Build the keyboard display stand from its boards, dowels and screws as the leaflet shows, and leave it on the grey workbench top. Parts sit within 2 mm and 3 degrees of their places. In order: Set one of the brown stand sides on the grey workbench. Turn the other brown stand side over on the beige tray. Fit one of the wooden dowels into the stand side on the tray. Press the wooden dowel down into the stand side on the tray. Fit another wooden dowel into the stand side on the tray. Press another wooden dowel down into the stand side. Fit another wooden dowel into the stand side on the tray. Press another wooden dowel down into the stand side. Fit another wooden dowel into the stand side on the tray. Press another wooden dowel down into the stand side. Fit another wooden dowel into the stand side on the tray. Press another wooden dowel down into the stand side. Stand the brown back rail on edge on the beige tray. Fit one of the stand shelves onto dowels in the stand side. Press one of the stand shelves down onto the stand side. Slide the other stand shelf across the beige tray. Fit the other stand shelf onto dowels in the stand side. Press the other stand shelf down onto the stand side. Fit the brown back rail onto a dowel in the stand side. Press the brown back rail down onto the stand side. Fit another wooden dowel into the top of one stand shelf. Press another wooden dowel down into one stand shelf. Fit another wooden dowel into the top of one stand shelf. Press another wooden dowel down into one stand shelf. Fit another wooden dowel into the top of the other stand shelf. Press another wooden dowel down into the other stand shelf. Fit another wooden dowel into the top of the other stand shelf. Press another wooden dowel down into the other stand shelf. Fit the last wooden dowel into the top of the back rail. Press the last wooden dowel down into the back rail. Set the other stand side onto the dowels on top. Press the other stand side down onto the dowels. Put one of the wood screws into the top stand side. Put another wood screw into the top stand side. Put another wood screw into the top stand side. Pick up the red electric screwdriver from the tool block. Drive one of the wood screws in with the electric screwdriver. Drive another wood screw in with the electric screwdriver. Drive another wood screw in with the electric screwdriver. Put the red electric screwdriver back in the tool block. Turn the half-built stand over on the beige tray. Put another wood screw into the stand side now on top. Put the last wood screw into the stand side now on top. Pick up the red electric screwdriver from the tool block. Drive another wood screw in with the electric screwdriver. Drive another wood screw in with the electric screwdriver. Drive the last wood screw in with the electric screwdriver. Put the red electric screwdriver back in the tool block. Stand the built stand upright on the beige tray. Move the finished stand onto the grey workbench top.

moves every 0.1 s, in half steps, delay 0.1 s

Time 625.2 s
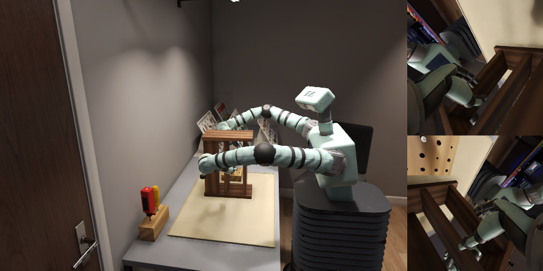C518 R536657651472524407592534481079t512494604i520586605m505585606e596611695 L525656589510524597408466518030t513482604i518440606m503439605e558610514

hold
Rm500501500
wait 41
R501504502497514497500t500501501i500499500m500498500 L505492510502488492500
R498512508493530494500t500503501i500497501m500497500 L509488519503478484500
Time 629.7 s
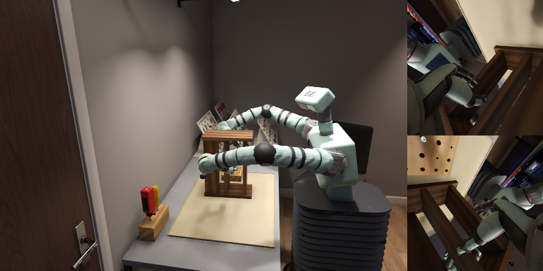C518 R536657651472524407592535481081t512490603i520588605m506590605e596611695 L525656589510524597408466518030t513482604i518440606m503439605e558610514

R499516510493534494500t500507502i500499500m500499500 L510486522503474482500
R499516510496534493500t501517503i500496501m500495501 L511486520503474482500
R498514508496536491500t500503500i500498499m500495500 L512486516503474482500
R496514507495536490500t500512502i500496501m500491501e518498516 L509486513503472482500
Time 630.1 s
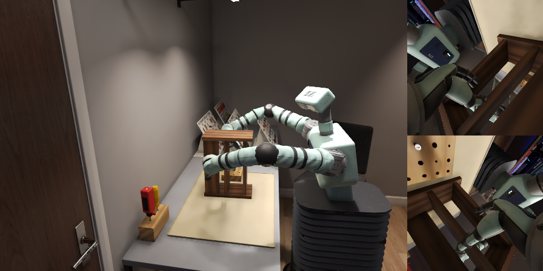C518 R534662653449523417585528455071t513500606i520581607m506586606e604611703 L526654594493522597402480497030t513482604i518440606m503439605e560608509

R496514507495534490500t500494498i500505498m500500499 L509486511503472482500
R498514508497534489500t500499499i500503498m500496500 L510486507503472482500
R498514508498532487500t500496498i500503498 L513486506503474484500
R496512507496532484500t500501499i501500498m500495500e504502507 L511484505503474484500e514488481
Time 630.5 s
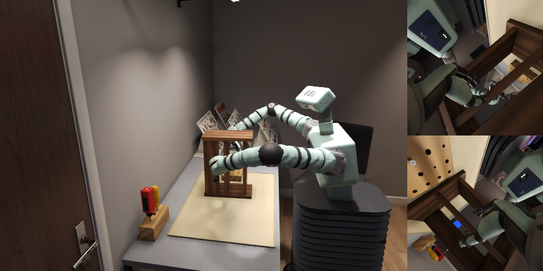C518 R532665656431525433572519433068t513500605i519580607m506581605e608610706 L527651597475522594403494476030t513482604i518440606m503439605e563606503

R496512505496532484500t500503500i501497499m500499500 L512484501503472484500e516484480
R496510505498532485500t501516500i500498500m500492499 L511484499503472484500e515492475
R496510505497532482500t500502500i500504499m500498500 L511482497500472485500e515494477
R496510505497532482500t500503500i500499499m500495500 L512480495500472485500
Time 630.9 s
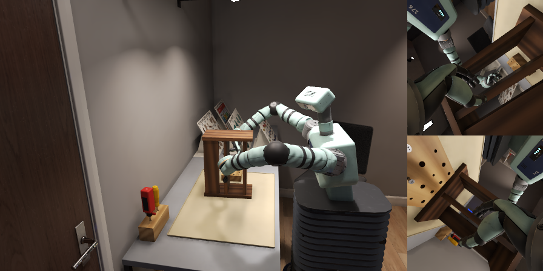C518 R530669658420533450555509417056t513508605i520578607m505575605e612609708 L529648597458525587411506455030t513482604i518440606m503439605e567603497

R499512504497530482500t500499499i500495499m500499500 L510482493500472485500
R496508505495530482500t501516498i500496501m500492499e512508510 L511480491500472485500
R496510505495530480500t499500500i500500499m500498500 L512482489498472485500
R498510506495528480500t499501500i500497499m500496500 L510480486498472485500
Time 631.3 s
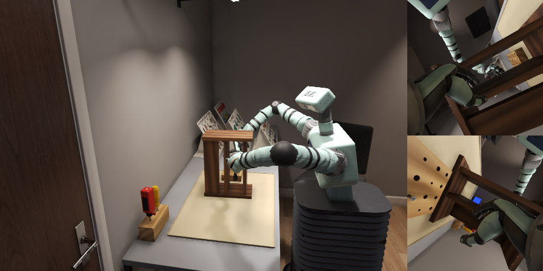C518 R529673660416544469534499406046t513514604i520576606m505570605e615609710 L530645595443531576424516437030t513482604i518440606m503439605e572602490

R498508506493528481500i500492499 L511480482498472485500
R497508503493530481500t501514498i500497501m500493499 L510480480498472485500
R497508503493530479500t503533491i499489500m499485496 L510478480496472484500
R499508504492528479500t500502500i500496500m500497500 L510478480496474484500
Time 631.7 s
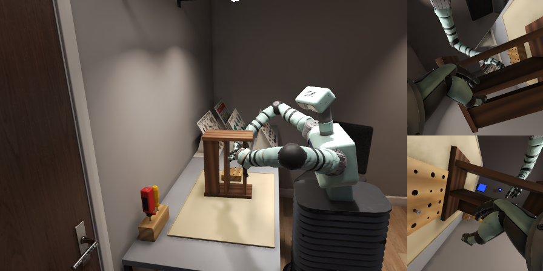C518 R528676662418556485511491401037t513518604i520571606m505565604e616609711 L531641591432540561443523421030t513482604i518440606m503439605e578603483

R499508504491528481500t499491502 L511480478496474484500
R499508504493526481500t499486504i501496500m501503503 L509480476494474484500
R499506504492526479500m500500501 L506478471494474484500
R501506504491528481500t500501500i500498500 L506474471496474484500
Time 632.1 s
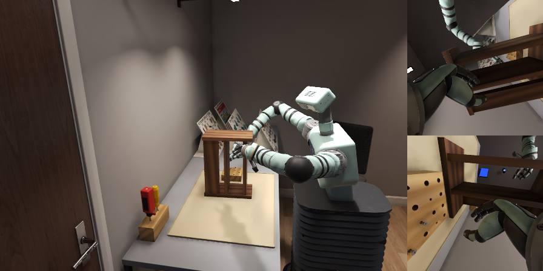C518 R527678663425566497491485402033t513518604i520565605m505563605e616609711 L533638586428551547460525412030t513482604i518440606m503439605e580611477

R500506506491528481500i500499500 L506472471494474484500
R500506506489528480500t500509498i499496499m500496499 L508472473492474483500
R500506506489528480500t500502500i500498500m500498500 L504474470493474481500
R500508506491528481500t500504499i500497499m500497499 L503474470495474480500
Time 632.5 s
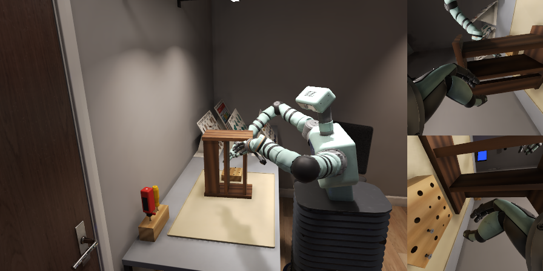C518 R527681665437577506467481407028t513520604i520561605m505561605e616610711 L534633579427562529482524405030t513482604i518440606m503439605e585608474

R501506504490528483500t502519494i499489498m500490497 L503472470495476480500
R503504505489528482500t500501500i500496500m500496500 L503472470493478479500
R505506506489530482500t500506499i500497500m500497500 L500470471494478477500
R505506506488530484500t499491503i501503501m500502502 L498470472495478476500
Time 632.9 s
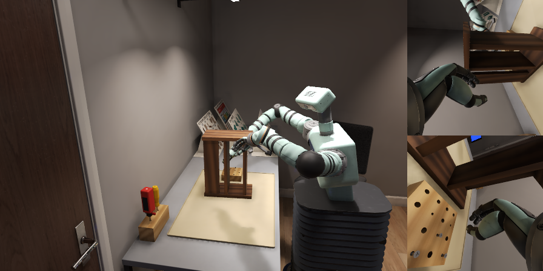C518 R527683666452587512445480419008t514532601i519553604m505553603e617615713 L534629571434574514504521402030t513482604i518440606m503439605e588604474

R505506506488528484500 L497470476497478476500
R505504506488528484500 L496470478498478477500
R505504506488530484500 L493470481498478477500
R507506506488530484500 L492468485499480475500
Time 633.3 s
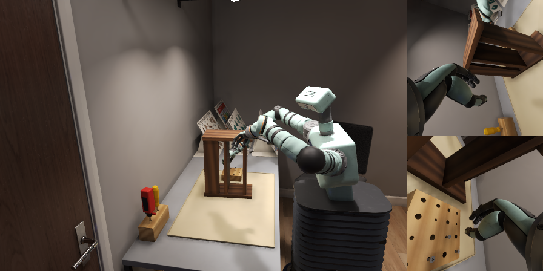C518 R529686668468594512424483438019t513524604i520556605m505555605e617619713 L533622565450587500526516405030t513482604i518440606m503439605e588600476

R508504507488530484500t500499500 L492468491501480473500
R508504507490530485500 L490470497503480474500
R509504505489530487500 L487470502505482474500
R509504505489530487500 L485468508507482477500
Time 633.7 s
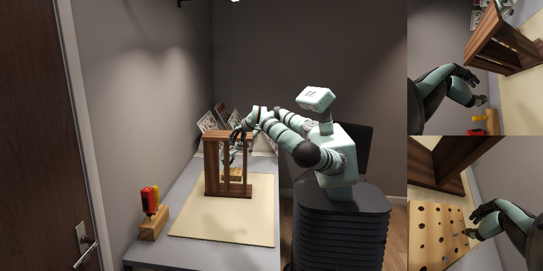C518 R530687669481598510411487456020t513523604i520556605m505555605e616619713 L532617563467594496541511410030t513482604i518440606m503439605e585597479

R511504505487530486500 L483468516509482478500
R513504506489532487500 L481470522509482476500
R512504508489532487500 L479470529511482476500
R512502508491530487500 L480472534512482479500
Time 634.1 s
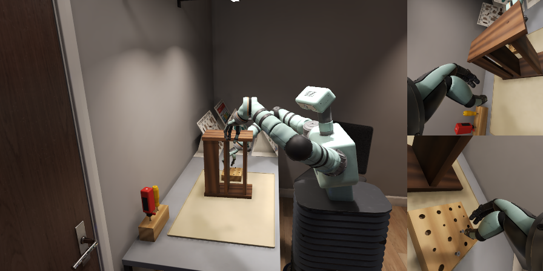C518 R533689670495600503402496483020t513523604i520556605m505555605e615619713 L527610567489599499556506418030t513482604i518440606m503439605e578592489

R510500503494518492500 L489482522510488488500
R504498499499506498500 L498492506
L502496499
hold
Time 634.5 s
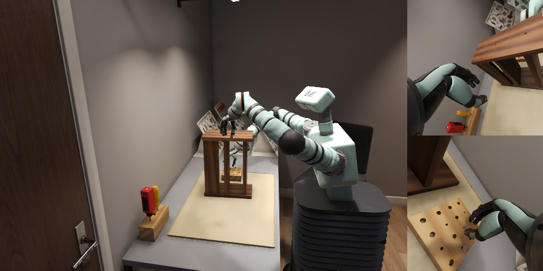C518 R534690671500600500400500494020t513523604i520556605m505555605e615619713 L525607572497600504563505422030t513482604i518440606m503439605e577591492

hold
hold
R502498501 L500498500
R502498501 L500498500
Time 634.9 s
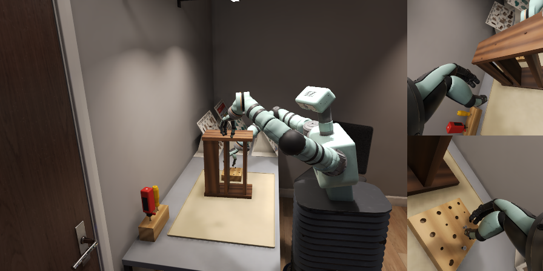C518 R534690671500600500400500494020t513523604i520556605m505555605e615619713 L525607571496600504563506422030t513482604i518440606m503439605e577591492

hold
hold
R502510499
R502524499
R501524498
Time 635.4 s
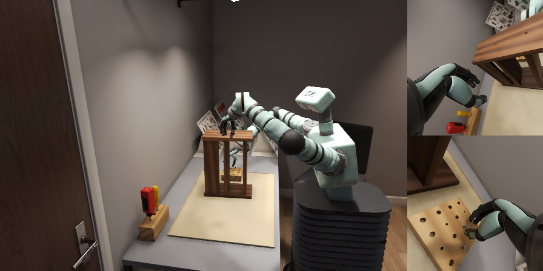C518 R534691671500600500400500494020t513523604i520556605m505555605e615620713 L525607571496600504563506422030t513482604i518440606m503439605e576591492

R502516499
R502506499
R502500499
hold
